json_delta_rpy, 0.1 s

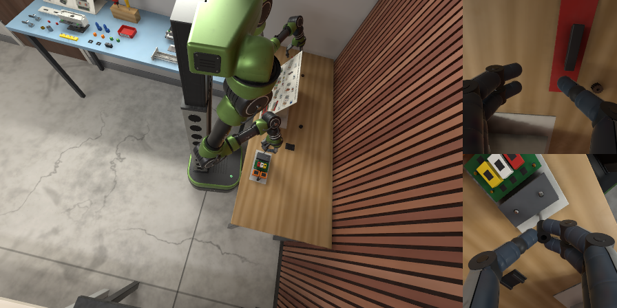R 294 -147 85, -2 3 -100, -76 64 4, 4, tips 0 -10 145, 12 11 145, -12 12 145. L 470 636 100, 0 0 -100, 99 -14 0, 40, tips 0 29 145, 12 -28 146, -12 -28 146. Base. Camera 16 -640 1069, 7 40 -91, 99 8 11

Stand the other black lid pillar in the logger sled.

{"right": {"position": {"x": 0.4, "y": -0.1, "z": -1.7}, "rotation": {"roll": 0.0, "pitch": -0.2, "yaw": 0.0}, "grip": 0.00}}
